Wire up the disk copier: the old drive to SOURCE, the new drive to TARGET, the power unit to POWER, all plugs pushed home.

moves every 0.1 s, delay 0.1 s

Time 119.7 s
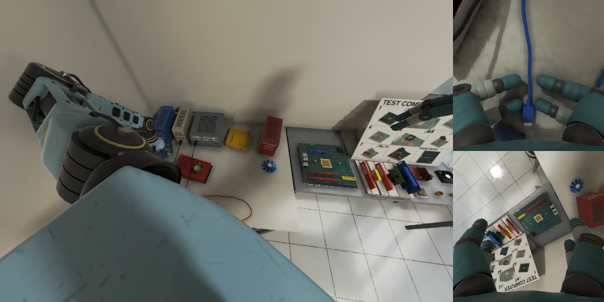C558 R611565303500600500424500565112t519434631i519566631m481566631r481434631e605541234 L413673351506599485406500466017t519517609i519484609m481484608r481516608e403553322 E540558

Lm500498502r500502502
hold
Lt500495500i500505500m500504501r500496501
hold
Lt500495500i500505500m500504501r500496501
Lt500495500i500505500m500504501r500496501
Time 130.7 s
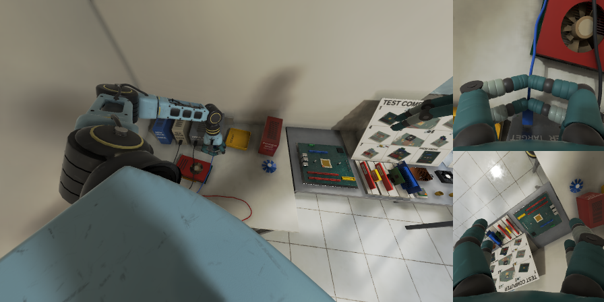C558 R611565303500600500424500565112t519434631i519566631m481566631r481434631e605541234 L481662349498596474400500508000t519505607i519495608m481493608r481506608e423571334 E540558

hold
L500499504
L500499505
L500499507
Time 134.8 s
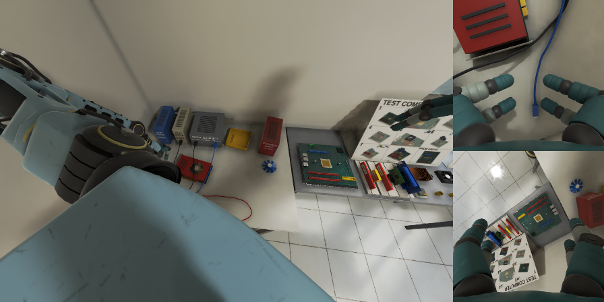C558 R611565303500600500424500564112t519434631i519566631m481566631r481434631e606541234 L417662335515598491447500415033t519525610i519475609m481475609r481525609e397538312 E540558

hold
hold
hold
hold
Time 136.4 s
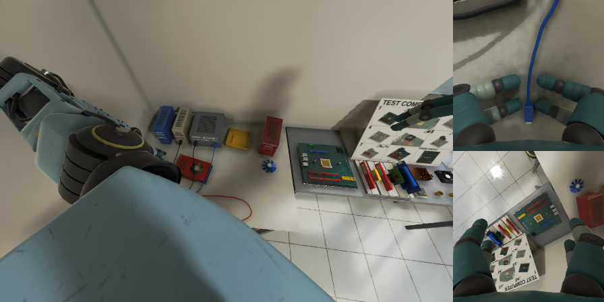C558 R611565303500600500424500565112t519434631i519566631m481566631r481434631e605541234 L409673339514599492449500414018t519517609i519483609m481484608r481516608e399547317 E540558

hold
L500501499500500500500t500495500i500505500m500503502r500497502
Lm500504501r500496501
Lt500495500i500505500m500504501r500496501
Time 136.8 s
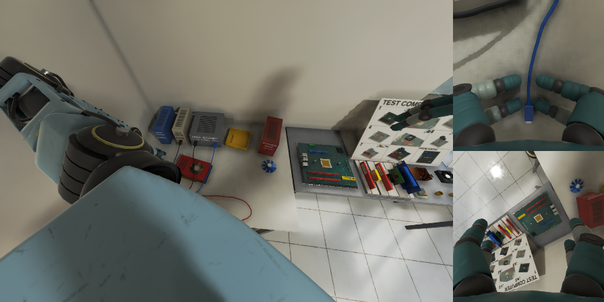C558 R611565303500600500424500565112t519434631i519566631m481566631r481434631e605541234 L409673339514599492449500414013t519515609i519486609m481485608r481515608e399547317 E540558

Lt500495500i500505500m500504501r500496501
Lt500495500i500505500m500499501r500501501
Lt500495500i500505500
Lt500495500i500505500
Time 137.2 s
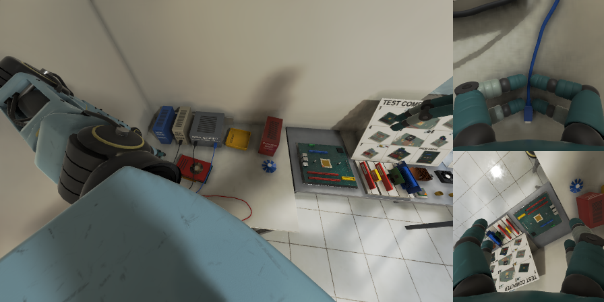C558 R611565303500600500424500565112t519434631i519566631m481566631r481434631e605541234 L409673339514599492449500414000t519508609i519492609m481488608r481512608e399547317 E540558

Lt500499499i500501499m500502500r500498500
Lt500497496i500506494m500508496r500492496
L500500499t500493492i500512488m500513491r500487491
L500498499t500489490i500516485m500516487r500484487
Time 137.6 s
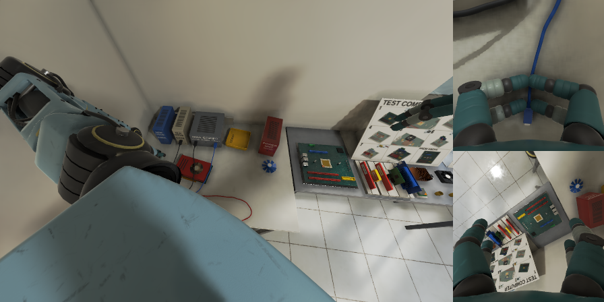C558 R611565303500600500424500565112t519434631i519566631m481566631r481434631e605541234 L410673339514599492449500414000t519506607i519495607m481493605r481507605e399548317 E540558

Lt500491493i500514489m500511492r500489492
L500496498
Li500514489m500512491r500488491
L500496498t500490492i500515487m500513489r500487489
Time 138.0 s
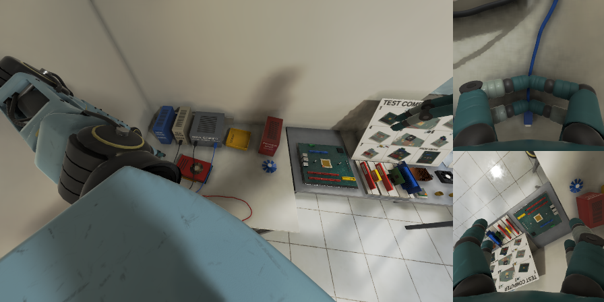C558 R611565303500600500424500565112t519434631i519566631m481566631r481434631e606541233 L410673338514599492449500414000t519505607i519495607m481494606r481507606e399547316 E540558

L500496499
L500496499
L500495499
L500495499
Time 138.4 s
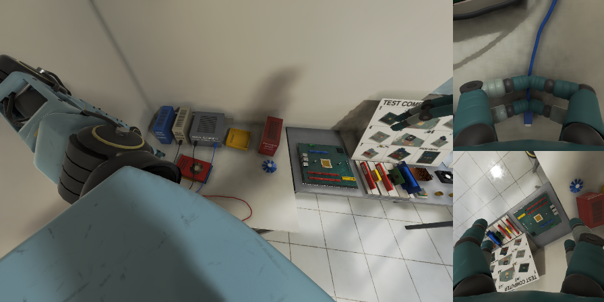C558 R611565303500600500424500565112t519434631i519566631m481566631r481434631e606541233 L410672338514599492449500414000t519505607i519495607m481494606r481507606e399546316 E540558

L500491499
L501486499
L501479498
L500475498
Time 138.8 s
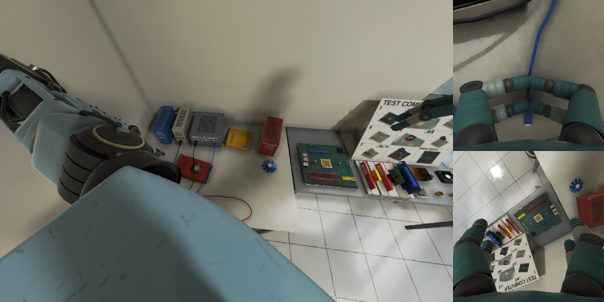C558 R611565303500600500424500565112t519434631i519566631m481566631r481434631e606541233 L410668338514599492449500414000t519505607i519495607m481494606r481507606e398543314 E540558

L500475498
L499479499
hold
L500493499
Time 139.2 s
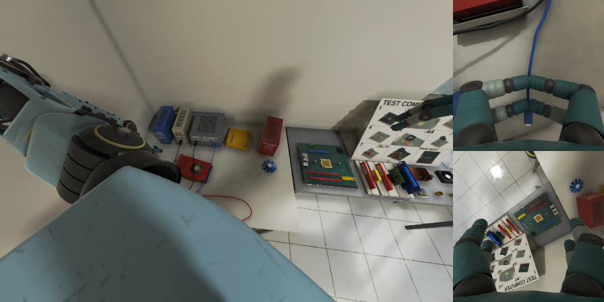C558 R611565303500600500424500565112t519434631i519566631m481566631r481434631e605541234 L410662338514599492449500414000t519505607i519495607m481494606r481507606e396538311 E540558

hold
hold
hold
L500497500500509500500
L501495501499519499500
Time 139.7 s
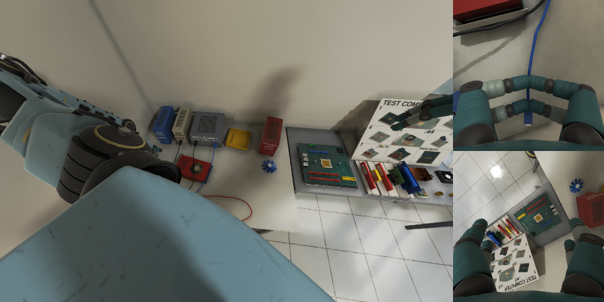C558 R611565303500600500424500565112t519434631i519566631m481566631r481434631e606541234 L410661338514599492449500414000t519505607i519495607m481494606r481507606e396538310 E540558

L502493503498532498500
L504493504498542498500
L504492506498549498500
L504492507497553499500
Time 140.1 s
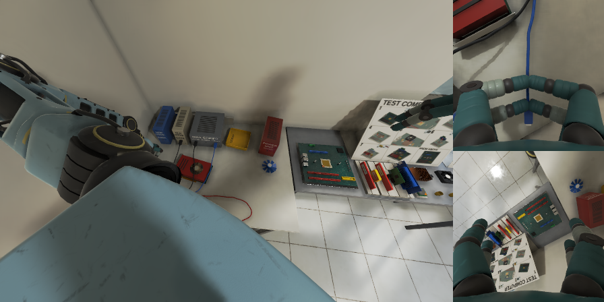C558 R611565303500600500424500565112t519434631i519566631m481566631r481434631e606541234 L410659339512598485423500436000t519505607i519495607m481494606r481507606e397539311 E540558

L504493507497554499500
L504495509497552499500
L504498511497542499500
L504500513498531500500
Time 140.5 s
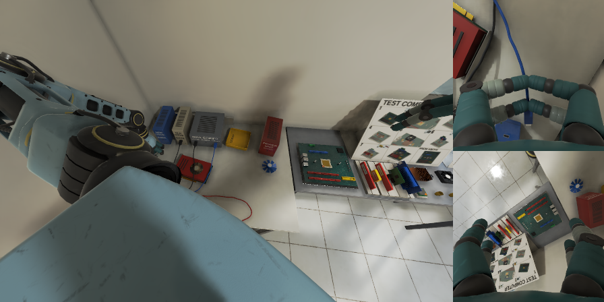C558 R611565303500600500424500565112t519434631i519566631m481566631r481434631e605541233 L411657342503598478401500487000t519505607i519495607m481494606r481507606e398541313 E540558

L504503516499518500500
L503505518
L502505514
hold
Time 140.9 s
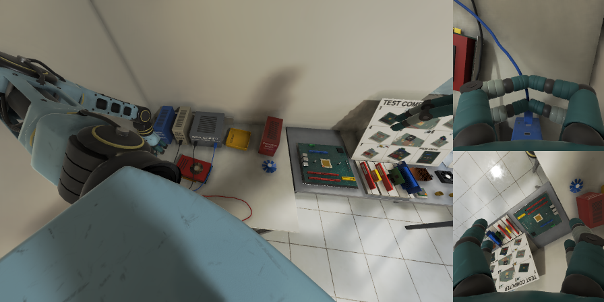C558 R611565303500600500424500565112t519434631i519566631m481566631r481434631e605541233 L412658347499597476400500508000t519505607i519495607m481494606r481507606e399545317 E540558

hold
hold
hold
hold
L500501502
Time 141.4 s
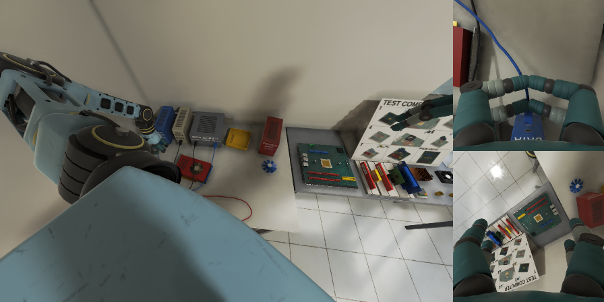C558 R611565303500600500424500565112t519434631i519566631m481566631r481434631e606541233 L412659349498597476400500508000t519505607i519495607m481494606r481507606e400545317 E540558

L501502505
L501504508
L501504509
L501504507
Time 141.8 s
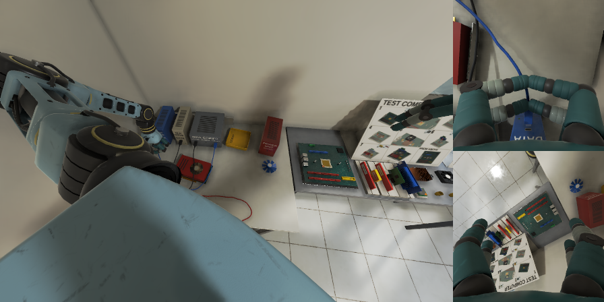C558 R611565303500600500424500565112t519434631i519566631m481566631r481434631e605541233 L412660351498597476400500508000t519505607i519495607m481494606r481507606e401547318 E540558

L500502505
L500501502
hold
hold
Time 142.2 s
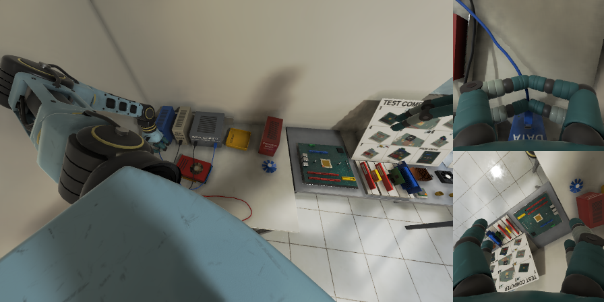C558 R611565303500600500424500565112t519434631i519566631m481566631r481434631e606541233 L412661353498597476400500508000t519505607i519495607m481494606r481507606e401548319 E540558

hold
L501500500
L501500501500501500500
L501500502
L501500503
L501500503
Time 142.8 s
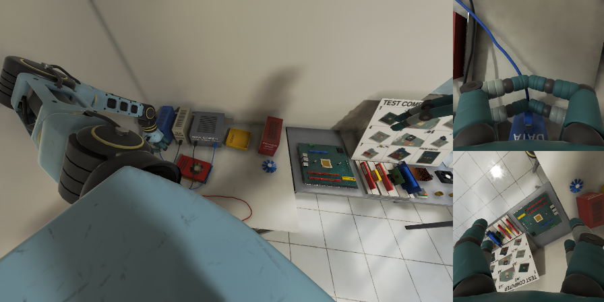C558 R611565303500600500424500565112t519434631i519566631m481566631r481434631e605541233 L412661353498597476400500509000t519505607i519495607m481494606r481507606e402549320 E540558

L500500503
L500500503
L501499504
L501499504
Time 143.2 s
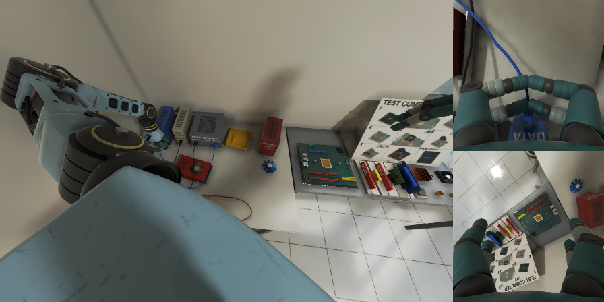C558 R611565303500600500424500565112t519434631i519566631m481566631r481434631e605541234 L412662355498597476400500509000t519505607i519495607m481494606r481507606e402549321 E540558

Lm500513488r500487488
hold
hold
L501500504
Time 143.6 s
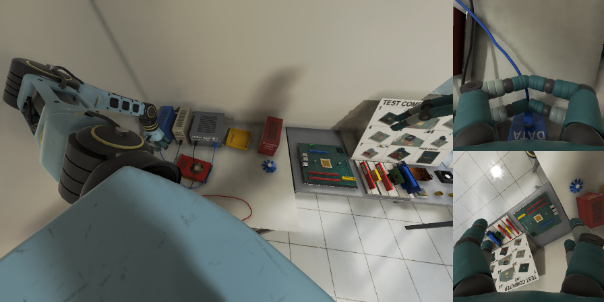C558 R611565303500600500424500564112t519434631i519566631m481566631r481434631e605541234 L412662355498597476400500509000t519505607i519495607m481494606r481507606e402550321 E540558

L501500505
L501500507
L501499507
L501499508
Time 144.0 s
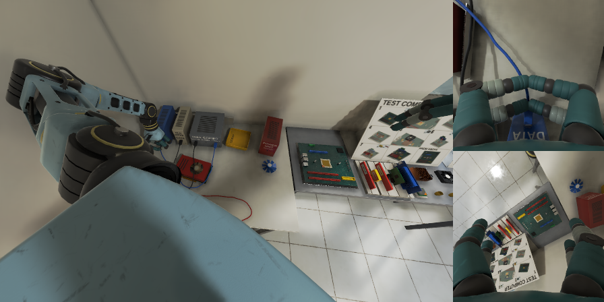C558 R611565303500600500424500565112t519434631i519566631m481566631r481434631e605541234 L413662357498597476400500509000t519505607i519495607m481494606r481506606e403551322 E540558

L500499507
L501499508
hold
L501499505
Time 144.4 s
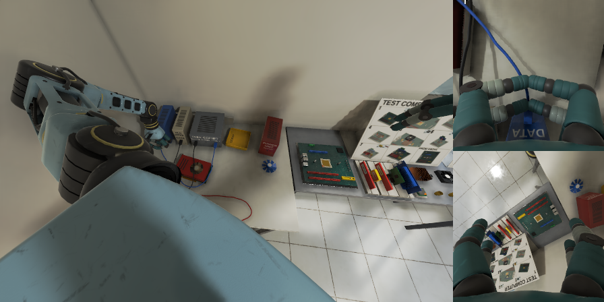C558 R611565303500600500424500565112t519434631i519566631m481566631r481434631e605541234 L413662358498597476400500509000t519505607i519495607m481494607r481506607e403551323 E540558

hold
hold
hold
L500499506
L500499507
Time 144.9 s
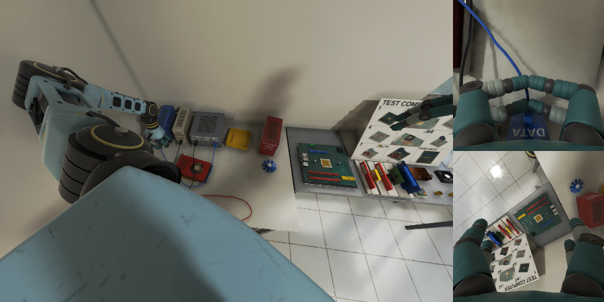C558 R611565303500600500424500565112t519434631i519566631m481566631r481434631e605541235 L413662359498597476400500509000t519505607i519495607m481494607r481507607e404551323 E540558

L500499507
Lm500514487
hold
Lr500486487
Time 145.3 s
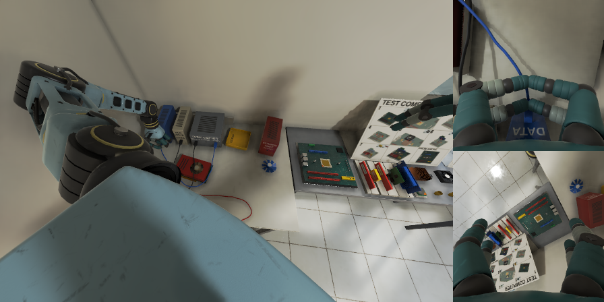C558 R611565303500600500424500565112t519434631i519566631m481566631r481434631e606541235 L412662359498597476400500509000t519505607i519495607m481494607r481507607e404552323 E540558

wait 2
L501499502
L501499499r500486487
Lt500495496i500509492m500508492r500491492
Lt500505500i500497499m500497498r500502498
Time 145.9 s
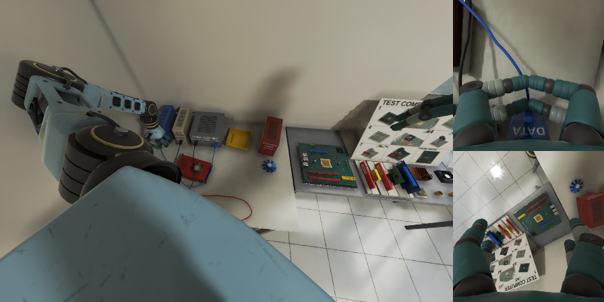C558 R611565303500600500424500565112t519434631i519566631m481566631r481434631e606541234 L412662358498597477400500509000t519505607i519495607m481494607r481507607e403551322 E540558

L501499499t500511502i500487502m500489501r500511501
Lt500512502i500487502m500487502r500512502
Lm500489503r500512503
Li500495501m500495502r500506502
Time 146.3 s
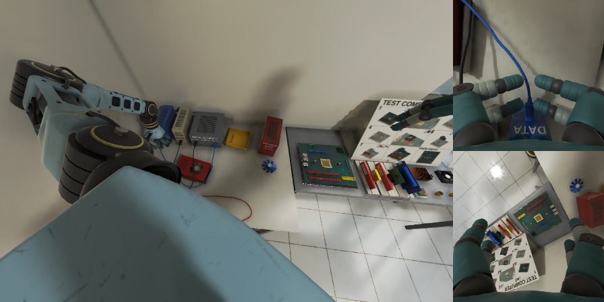C558 R611565303500600500424500565112t519434631i519566631m481566631r481434631e605541233 L412662358498597476400500509017t519517609i519484609m481483608r481517609e403551321 E540558

Lr500501500
L500498497t500502500i500497500m500498500r500501500
L500491495
L500484491t500503500i500496500m500497500r500503500
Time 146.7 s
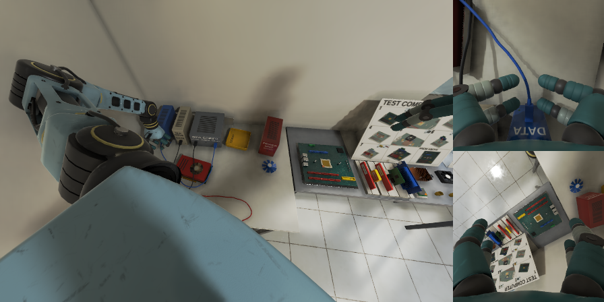C558 R611565303500600500424500565112t519434631i519566631m481566631r481434631e606541233 L413661358498597476400500509023t519520609i519480609m481480609r481520609e403550321 E540558

L505479484500497500500m500498500
L513479476500492500500t500502500m500498500
L530485466501482501500
L545493457501473501500t500501500i500499500m500499500r500501500
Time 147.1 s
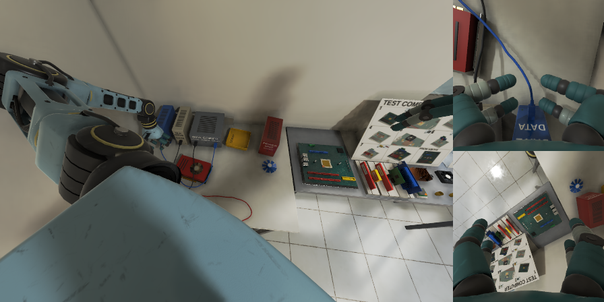C558 R611565303500600500424500565112t519434631i519566631m481566631r481434631e606541233 L415656353499597477400500505028t519522609i519478609m481478609r481522609e401546318 E540558

L558499451501466501500e493491489
L564500449501462500500t500501500i500499500m500499500r500501500e496494493
L567499449501461500500e498497497
L569499448501460500500t500501500i500499500m500499500r500501500e501500502
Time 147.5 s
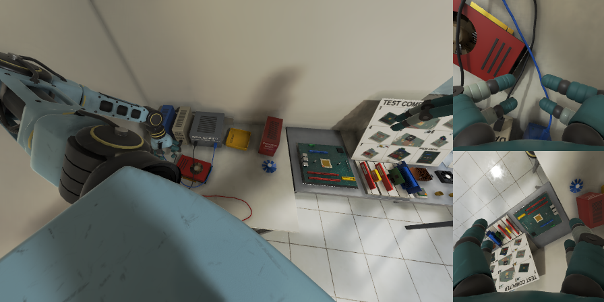C558 R611565303500600500424500565112t519434631i519566631m481566631r481434631e605541234 L434655337505598480406498466030t519523609i519477609m481477609r481523609e398542314 E540558

L569499446501460500500e502505505
L569501445502459500500t500501500i500499500m500499500r500501500
L570501445502459499500
L572502447502458499500t500501500m500499500r500501500
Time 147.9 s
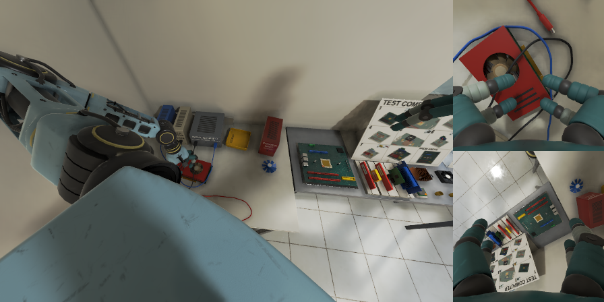C558 R611565303500600500424500565112t519434631i519566631m481566631r481434631e605541234 L452656323511598485425498434032t519524609i519476609m481476609r481524609e399543316 E540558

L572502448502458499500
L570503449501459500500i500499500
L565506451501460500500
L557511456501464500500
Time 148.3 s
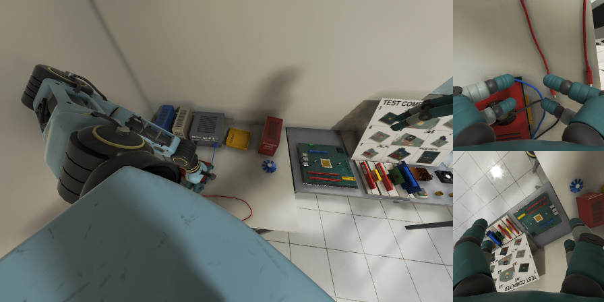C558 R611565303500600500424500565112t519434631i519566631m481566631r481434631e605541234 L477657306515599493465499407033t519525609i519475609m481475609r481525609e408559326 E540558

L542518467501473499500
L526522479
L513518489
L505511495
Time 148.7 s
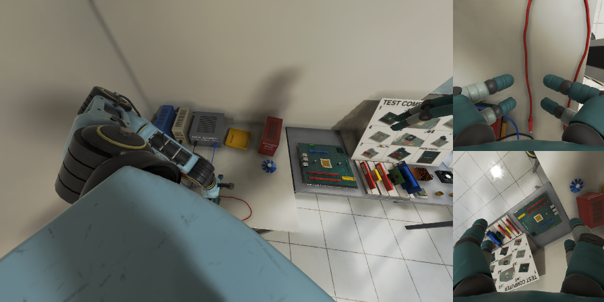C558 R611565303500600500424500565112t519434631i519566631m481566631r481434631e605541234 L488663298516599498487500401034t519525609i519475609m481475609r481525609e417573329 E540558

hold
hold
hold
hold
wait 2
